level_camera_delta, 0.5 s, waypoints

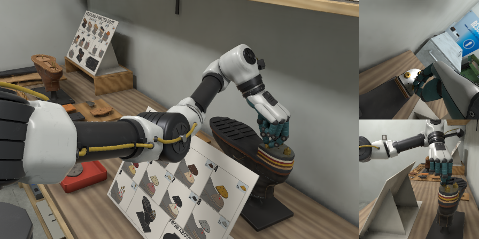R 253 416 742, 1 100 1, 82 -1 -57, 0, tips 15 39 123, 23 52 125, 6 56 125, -10 42 59, -22 40 53. Base. Camera 658, 2 44 90, 100 -4 0

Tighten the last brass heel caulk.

R500506501499402501525t501487502i501514501m500510501r500497506l501498505
